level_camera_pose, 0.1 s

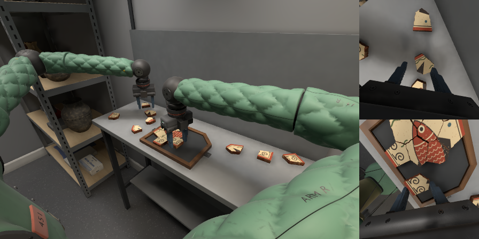R -16 408 523, 1 100 0, 82 0 58, 54. L -191 408 841, -2 99 12, 99 0 13, 61. Base. Camera 1286, -1 51 86, 100 2 0
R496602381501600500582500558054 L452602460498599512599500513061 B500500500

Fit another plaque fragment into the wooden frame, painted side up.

R490603384500600500583500556044 L448603470502600507597500475061
